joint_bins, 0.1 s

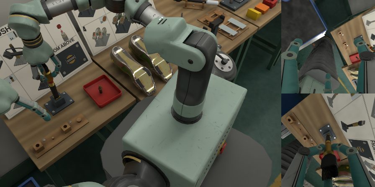R joints 111 8 -108 72 -97 100 -79, 557 -12 174, 1 0 -100, 30 -95 1, 21, tips 0 -16 147, 15 9 146, -18 10 147. L joints 120 46 -83 112 -110 137 7, 386 219 308, -1 -1 -100, 97 -23 0, 142, tips 0 82 147, 71 -41 147, -71 -41 146. Torso joints 334. Base. Camera -93 349 895, 36 -51 -78, -83 -56 -1

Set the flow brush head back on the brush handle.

127 128 128 128 128 127 129 11 128 128 128 128 128 128 128 128 128 128 128 128 128 128 128 128 255 128 128 128 128 128 128 128 128 128 128 128 128 128
